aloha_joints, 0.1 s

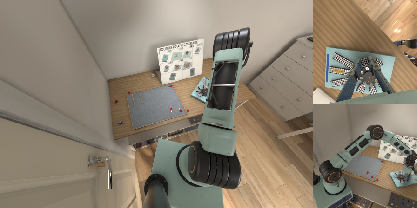R joints -1 60 -29 79 27 45 57, 600 -193 53, 1 -10 -99, -100 0 -1, 25. Torso joints 430. Base. Camera -14 150 731, 50 11 -86, 22 -98 0
[-0.023, 1.051, -0.498, 1.377, 0.476, 0.790, 1.001, 0.18, 0.430, 0.000, 0.000, 0.000]

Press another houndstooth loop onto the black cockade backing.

[-0.026, 1.046, -0.501, 1.375, 0.473, 0.796, 1.005, 0.00, 0.430, 0.000, 0.000, 0.000]
